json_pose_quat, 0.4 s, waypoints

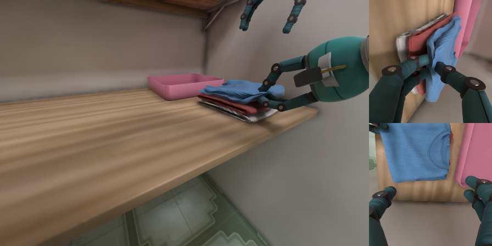R 652 -212 1033, 5 21 -98, 73 66 17, 106, tips 0 -62 146, 12 60 147, -12 61 147. L 488 -181 876, 80 29 -53, 47 25 85, 3, tips 0 14 146, 12 -7 148, -12 -6 147. Base. Head 2 28. Camera 189 3 954, 88 3 -47, 3 -100 0
{"right": {"position": [0.652, -0.212, 1.033], "rotation": [0.020, -0.397, -0.912, -0.104], "gripper": 0.106, "thumb": [0.000, -0.062, 0.146], "index": [0.012, 0.060, 0.147], "middle": [-0.012, 0.061, 0.147]}, "left": {"position": [0.488, -0.181, 0.876], "rotation": [0.292, 0.475, 0.733, 0.389], "gripper": 0.003, "thumb": [0.000, 0.014, 0.146], "index": [0.012, -0.007, 0.148], "middle": [-0.012, -0.006, 0.147]}, "base": [0.000, 0.000, 0.000], "head": [0.034, 0.489]}

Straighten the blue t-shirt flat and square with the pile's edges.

{"right": {"thumb": [0.000, -0.063, 0.146], "middle": [-0.012, 0.060, 0.147]}, "left": {"position": [0.486, -0.177, 0.874], "rotation": [0.291, 0.475, 0.733, 0.390], "gripper": 0.000, "thumb": [0.000, -0.006, 0.137], "index": [0.012, 0.011, 0.140], "middle": [-0.012, 0.008, 0.140]}, "head": [0.033, 0.489]}
